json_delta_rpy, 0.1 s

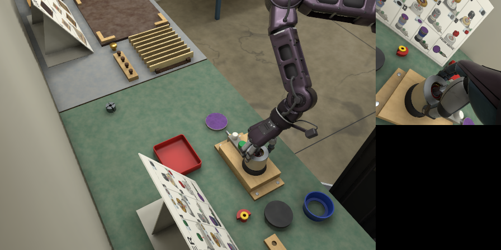R 445 -190 103, -1 0 -100, 99 -16 -1, 56, tips 15 7 105, 20 77 107, 5 75 105, -8 34 53, -18 33 48. Base. Camera 873 152 861, -31 -54 -78, -87 50 0

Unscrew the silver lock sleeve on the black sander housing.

{"arm": {"position": {"x": -0.6, "y": 0.1, "z": 0.1}, "rotation": {"roll": -0.1, "pitch": 0.0, "yaw": 11.0}, "grip": 0.51, "thumb": {"thumb_x": -0.3, "thumb_y": 1.1, "thumb_z": 0.1}, "ring": {"ring_x": 0.0, "ring_y": 0.0, "ring_z": -1.1}, "little": {"little_x": -0.2, "little_y": 0.1, "little_z": -1.0}}}
